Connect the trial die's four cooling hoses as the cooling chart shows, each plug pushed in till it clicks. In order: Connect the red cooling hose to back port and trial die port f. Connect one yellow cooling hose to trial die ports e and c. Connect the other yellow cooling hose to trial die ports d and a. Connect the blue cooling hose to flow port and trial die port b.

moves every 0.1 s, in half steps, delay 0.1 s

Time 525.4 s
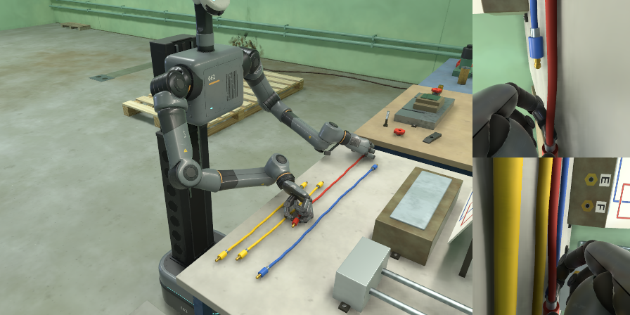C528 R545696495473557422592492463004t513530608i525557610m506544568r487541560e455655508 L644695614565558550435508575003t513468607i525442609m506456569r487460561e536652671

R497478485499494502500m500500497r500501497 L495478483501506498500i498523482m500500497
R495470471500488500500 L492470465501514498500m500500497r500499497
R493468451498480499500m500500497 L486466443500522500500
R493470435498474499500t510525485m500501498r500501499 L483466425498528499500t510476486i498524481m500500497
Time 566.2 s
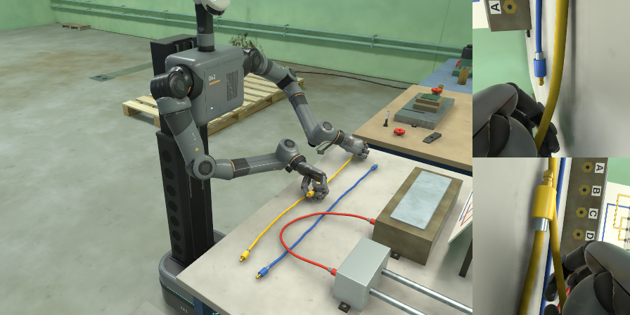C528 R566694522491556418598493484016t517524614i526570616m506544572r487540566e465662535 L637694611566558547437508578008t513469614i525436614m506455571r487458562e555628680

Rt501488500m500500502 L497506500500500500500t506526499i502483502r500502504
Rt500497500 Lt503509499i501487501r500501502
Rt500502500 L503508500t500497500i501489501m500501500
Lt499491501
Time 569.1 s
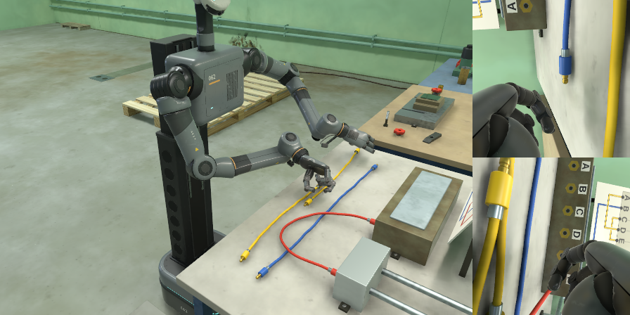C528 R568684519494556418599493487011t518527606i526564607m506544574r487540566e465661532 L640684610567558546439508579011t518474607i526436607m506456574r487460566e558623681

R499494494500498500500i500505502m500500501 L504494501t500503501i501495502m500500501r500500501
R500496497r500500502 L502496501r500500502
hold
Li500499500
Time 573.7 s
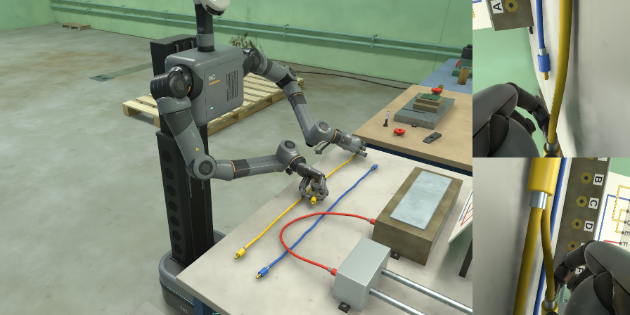C528 R566691517491550414599493485005t516530608i525558610m506545564r486542557e464661530 L635690609571552547441508580005t517470608i525442609m506456564r487458557e556627680

R532490466498472499500t503509496i500492495 L508492435500536500500t501493497
R532490466500472500500t503510495i499491494 L508494435500536500500t501492497i499508495
R532490469500472500500t503512495i499489494 L506494431499536502500t502491496i499509494
R534492470500472500500t503513494i499488493 L505494430499538502500t502490496i499510494e518494484
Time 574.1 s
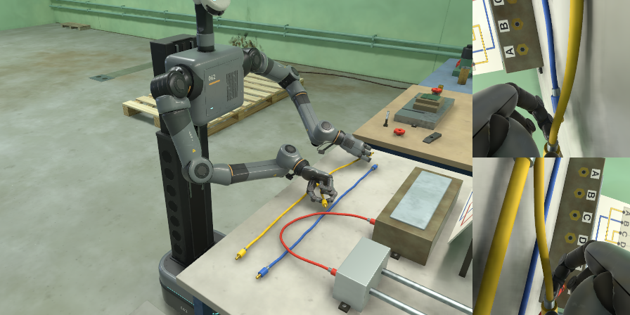C528 R574689510509550414600493506005t516530608i525558610m506545563r486542556e462659521 L638688594582551527465507593005t517469607i525442609m506455564r486457556e559626677

R537494473500470500500t503514493i499487492 L500494429499538502500t503488495i499511493e518496481
R537496476500470500500 L500496429499536502500t503487494i499513492e513506477
R536496480500472500500 L500496426497536500500e511512473
R536498480501472498500 L498494425498538499500e508518471
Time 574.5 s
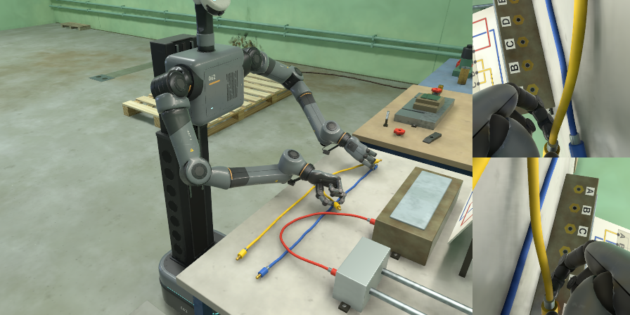C528 R583687504528549417596493528005t515530608i525558610m506545563r486542556e462655513 L638687577586551503492508599005t517469608i525442609m506455564r486457556e563627672

R538498481501470498500 L494494424500538500500e499532469
R538500484500470500500 L490494423499536502500e486552463
R537500489500472500500 L490496423499536502500
R536498490503472500500 L488498424500536500500
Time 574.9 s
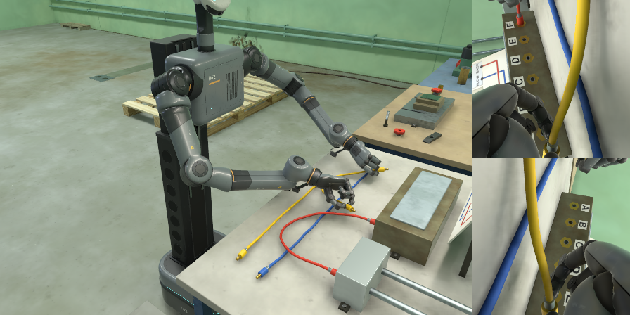C528 R592687501545549425587492548005t515530608i525558610m506545563r486542556e465650506 L637686559583551479520508598005t517469607i525442609m506455564r486457556e560637663

R536498490504472501500 L487498426500536500500
R536498493503472502500 L484496424499536502500
R534498496503474502500 L483496428499532502500
R529498495503478502500 L484496439500528503500
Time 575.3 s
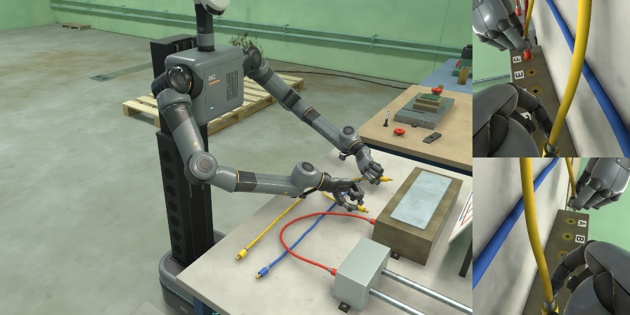C528 R601686499559551438576492565005t514530608i525558610m506545563r486542556e470644502 L633686542574551457545508589005t517469607i525442609m506455564r486457556e559646649

R521496496502484501500 L489498456502520501500
R511496499502490501500 L494498472500512500500
R504498501t504510496i499491494 L496498489t503491496i499509494
Rt504507497i499494496 Lt503495498i500506496
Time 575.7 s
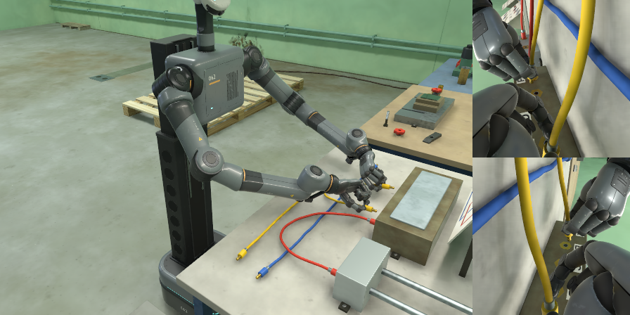C528 R605686499565552445568492572005t514530608i525557610m506545563r486542556e473641500 L631685533568552448557508582005t517469607i525442609m506455564r486457556e560645643

hold
hold
Lt501494498
hold
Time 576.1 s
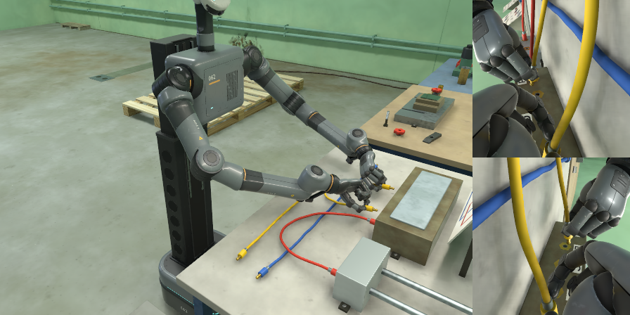C528 R605686499565552445568492572005t516530608i525557609m506545563r486542556e473641500 L631685533568552448557508582005t518470608i525442609m506455564r486457556e560645643

hold
R506502499500496500500
R511504496500494497500
R516506492500494497500
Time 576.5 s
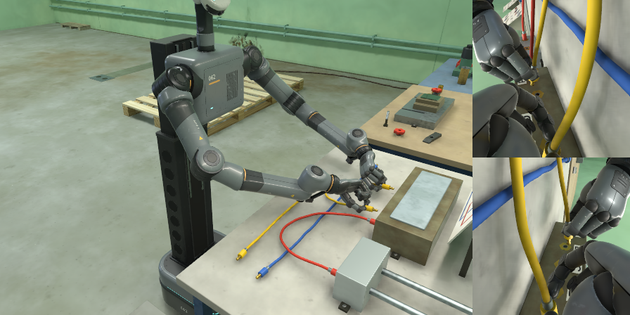C528 R606686499566552446567491574005t516530608i525557609m506545563r486542556e474641501 L631685533568552448557508582005t518470608i525442608m506455564r486457556e560645643

R519510489500496500500
R516504492
R508502493
R502500497
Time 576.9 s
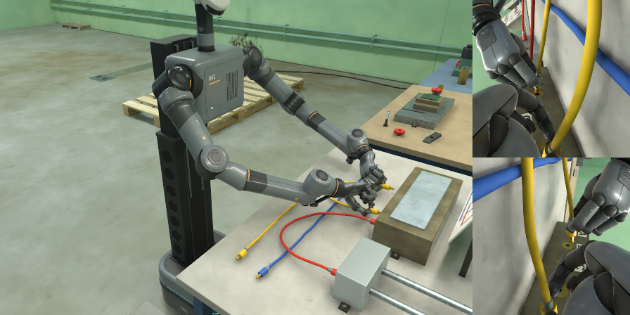C528 R609688497568552448565491575005t516530608i525557609m506545563r486542556e478641504 L631685533568552448557508582005t518470608i525442608m506455564r486457556e560645643

L498498499
hold
hold
R504498495498498499500t502508496
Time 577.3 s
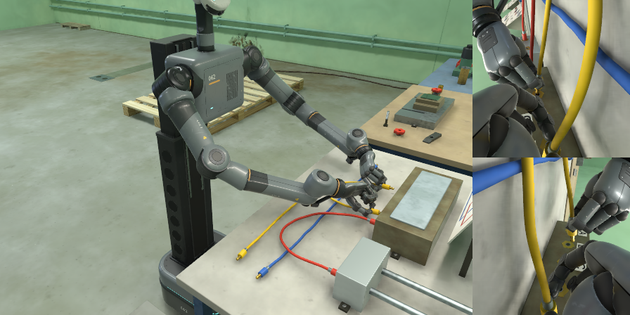C528 R609688497568552448565491575005t516530608i525557609m506545563r486542556e478641504 L631685533568552448557508582005t518470608i525442608m506455564r486457556e560645643

R506498492t502509496i500493496
R506498492499500502500
R508496496502500504500
R508494496510496513500
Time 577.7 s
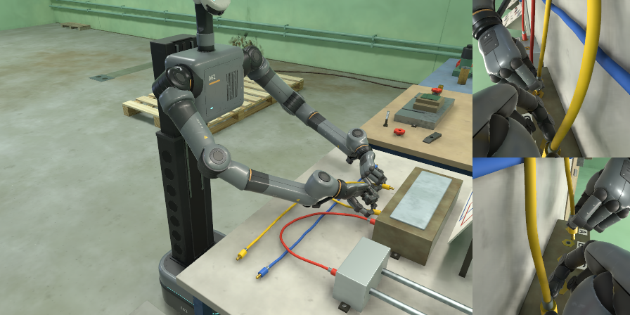C528 R611687496568552448565492576005t516530608i525558609m506545563r486542556e480639504 L631685533568552448557508582005t518470608i525442608m506455564r486457556e560645643

R505492491514494521500
R504492485514496518500t501511496i499491495
R507494485510498513500t501512495i499489494
R507496488t502514494i499488493
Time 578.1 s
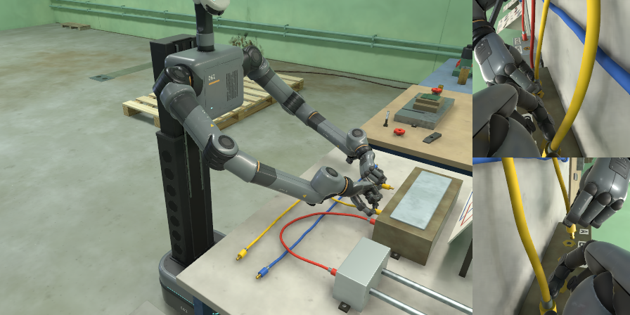C528 R612686495563564455563492577005t516530608i525558609m506545563r486542556e486625497 L631685533568552448557508582005t518470608i525442608m506455564r486457556e560645643

Rt502516493i499487492
Rt503517492i499485491
Rt504518491i499485490 Lt501493497i500505498
Rt504521489i499482488
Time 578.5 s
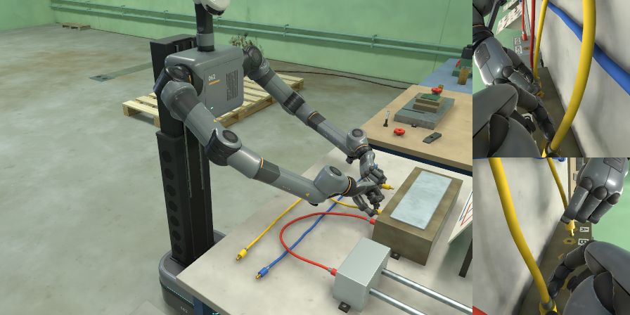C528 R612686494562565456563492577005t516530608i525557609m506545563r486542556e487624497 L631685533568552448557508582005t518470608i525442608m506455564r486457556e560645643

R507500495500504503500t505526485i498478483
R511500493502508504500t505527484i498477482
R513500490t506528484i498476482
R516500487
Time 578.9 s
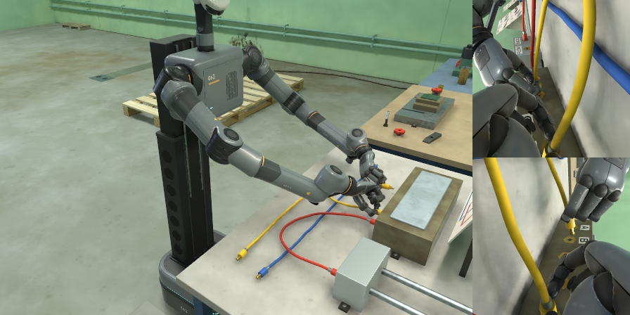C528 R613686494559567455565493575004t516530608i525557609m506545563r486542556e488623497 L631685533568552448557508582005t518470608i525442609m506455564r486457556e560645643

R517500485
R519502482t506528483
R521504481493502505500
R519504482486500512500
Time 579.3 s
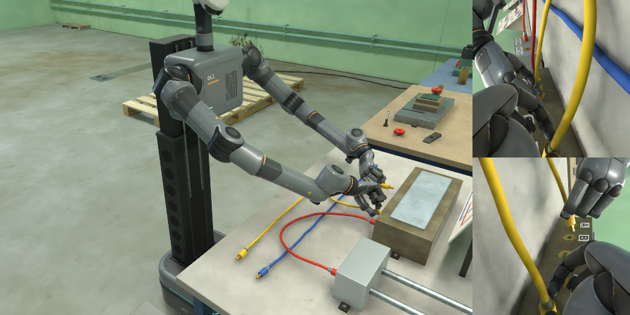C528 R614686493559567455566493575005t516530608i525557609m506545563r486542556e491621499 L630685533568552448557508582005t518470608i525442609m506455564r486457556e560645643

R519504482483500512500
R519504479483502512500
hold
R515504481495500503500
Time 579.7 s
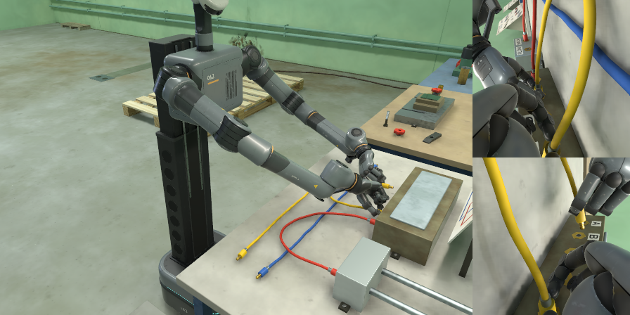C528 R615686493553567447566507575005t518530608i525557609m506545563r486542556e497613500 L630684533568552448557508582005t518470608i525442609m506455564r486457556e560645643

hold
hold
R507506488t503522488i499481487
R503506490t501508497i499493497
